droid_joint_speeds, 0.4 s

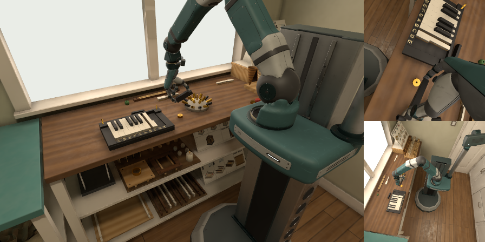R joints 80 33 103 45 -59, 118 -451 132, -56 23 -79, 74 -28 -61, 45, tips 15 6 124, 16 88 125, 6 45 62. Torso joints 648. Base. Camera 584 353 574, -43 -73 -54, -86 50 0

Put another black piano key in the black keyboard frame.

[-0.19, 0.18, -0.29, 0.38, -0.76, 0.69, 0.000, 0.000, 0.000, 0.000, 0.000, 0.000, 0.000, 0.000, 0.000, 0.000, 0.000, 0.000, 0.000]
